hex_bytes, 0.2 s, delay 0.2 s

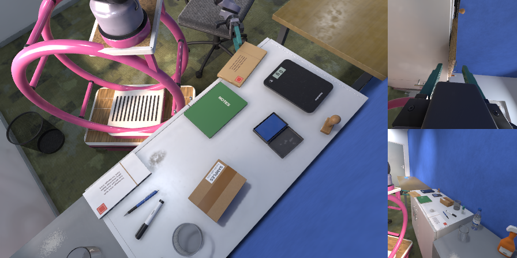R 137 736 732, 9 0 -100, 0 -100 0, 50. Camera 746, -8 91 42, 100 9 0

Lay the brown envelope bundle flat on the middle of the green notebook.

7FE7F987B8008018006B0
